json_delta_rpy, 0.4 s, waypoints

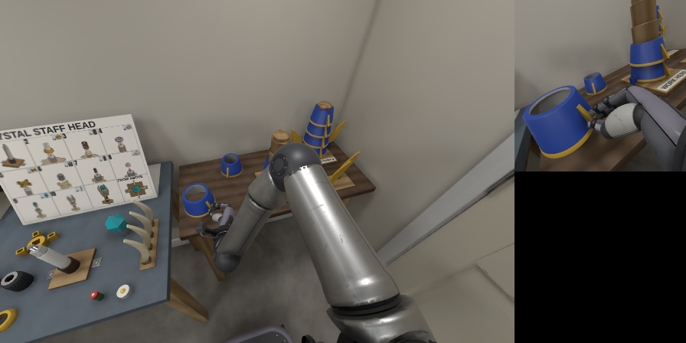R 510 29 81, 73 56 -39, 61 -79 2, 1, tips 12 30 104, 20 44 106, 5 45 105, -9 35 47. Base. Head -15 46. Camera 129 -22 628, 67 -18 -72, -26 -97 0

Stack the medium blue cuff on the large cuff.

{"arm": {"position": {"x": 8.9, "y": -82.6, "z": 136.7}, "rotation": {"roll": 0.1, "pitch": -0.5, "yaw": -17.5}, "grip": 0.00, "thumb": {"thumb_x": 7.2, "thumb_y": 39.4, "thumb_z": -25.7}, "index": {"index_x": -7.0, "index_y": -24.0, "index_z": -14.0}, "middle": {"middle_x": -0.7, "middle_y": -17.9, "middle_z": -11.7}, "ring": {"ring_x": 0.0, "ring_y": 1.0, "ring_z": 0.0}}}
